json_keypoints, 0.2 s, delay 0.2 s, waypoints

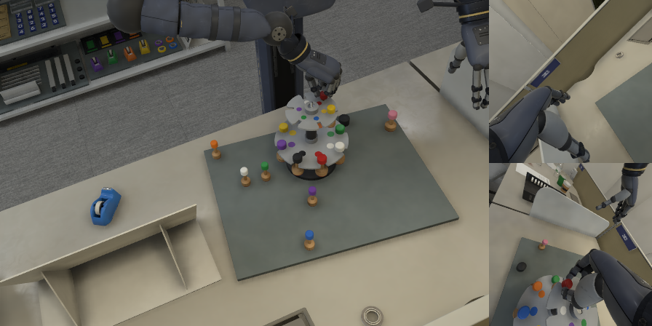R 417 -14 226, 1 2 -100, 38 92 2, 7, tips 15 30 124, 16 60 125, 6 45 62, -10 42 56, -22 42 51. L 570 250 302, 0 0 -100, -100 0 0, 96, tips 15 12 123, 21 -106 124, 4 -106 125, -13 -107 122, -28 -104 102. Camera 1249 -313 1045, -63 6 -77, 21 97 -10
{"right": {"points": [415.2, -16.6, 346.4, 411.7, -27.0, 226.1, 422.1, -1.9, 226.7], "thumb": [14.9, 30.4, 123.8], "index": [15.6, 59.9, 125.3], "middle": [6.2, 45.1, 62.5], "ring": [-10.3, 42.1, 56.0], "little": [-21.9, 41.7, 51.3]}, "left": {"points": [570.6, 250.0, 422.4, 512.5, 249.9, 302.5, 628.5, 250.0, 302.4], "thumb": [15.0, 12.0, 123.1], "index": [21.1, -105.7, 124.2], "middle": [4.0, -106.2, 125.3], "ring": [-12.5, -106.9, 121.5], "little": [-28.1, -104.4, 102.2]}}

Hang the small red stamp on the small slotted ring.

{"right": {"points": [416.9, -18.3, 342.9, 414.8, -25.4, 222.7, 422.5, -7.0, 223.1], "thumb": [15.9, 42.7, 120.4], "index": [17.4, 48.3, 121.2], "middle": [6.1, 45.1, 62.4], "ring": [-10.1, 42.1, 56.1], "little": [-21.5, 41.7, 51.3]}, "left": {"points": [570.7, 250.0, 423.0, 512.6, 249.9, 303.0, 628.6, 250.0, 302.9]}}
